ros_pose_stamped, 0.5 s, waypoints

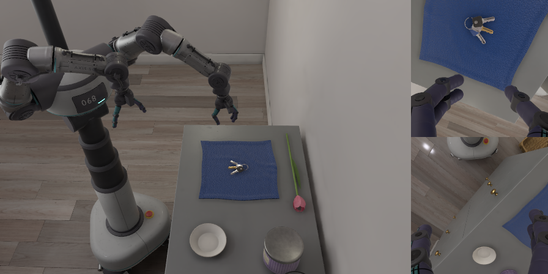R 274 36 292, 0 0 -100, 0 100 0, 83, tips 0 -50 96, 8 49 97, -8 49 97. L 402 308 185, 11 5 -99, -46 -88 -10, 37, tips 0 29 96, 8 -20 97, -8 -20 97. Camera 1026 -302 1009, -54 44 -72, 67 74 -4
right_pose: {position: {x: 0.2735, y: 0.0357, z: 0.2916}, orientation: {x: -0.001, y: 1.000, z: 0.000, w: 0.000}}
right_gripper: {position: 0.0832}
right_thumb: {thumb_x: 0.0000, thumb_y: -0.0498, thumb_z: 0.0961}
right_index: {index_x: 0.0076, index_y: 0.0490, index_z: 0.0969}
right_middle: {middle_x: -0.0076, middle_y: 0.0490, middle_z: 0.0969}
left_pose: {position: {x: 0.4019, y: 0.3079, z: 0.1846}, orientation: {x: -0.968, y: 0.242, z: -0.047, w: 0.039}}
left_gripper: {position: 0.0369}
left_thumb: {thumb_x: 0.0000, thumb_y: 0.0287, thumb_z: 0.0965}
left_index: {index_x: 0.0076, index_y: -0.0195, index_z: 0.0972}
left_middle: {middle_x: -0.0076, middle_y: -0.0195, middle_z: 0.0972}

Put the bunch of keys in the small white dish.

left_pose: {position: {x: 0.4816, y: 0.3340, z: 0.1706}, orientation: {x: -0.936, y: 0.341, z: -0.072, w: 0.056}}
left_gripper: {position: 0.0142}
left_thumb: {thumb_x: 0.0000, thumb_y: 0.0174, thumb_z: 0.0956}
left_index: {index_x: 0.0076, index_y: -0.0091, index_z: 0.0962}
left_middle: {middle_x: -0.0076, middle_y: -0.0091, middle_z: 0.0962}
